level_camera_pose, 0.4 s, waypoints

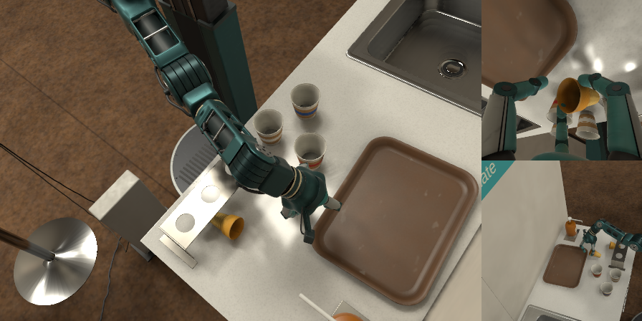R 23 822 348, 18 95 24, -88 5 46, 56, tips 0 -33 152, 33 19 153, -33 19 153. Camera 1830, -14 86 48, 99 17 0
R506705337518595524412505546056t500500500i500500500m500500500

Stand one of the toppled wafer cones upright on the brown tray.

R527697336552585511417547532042i494497498m506497498
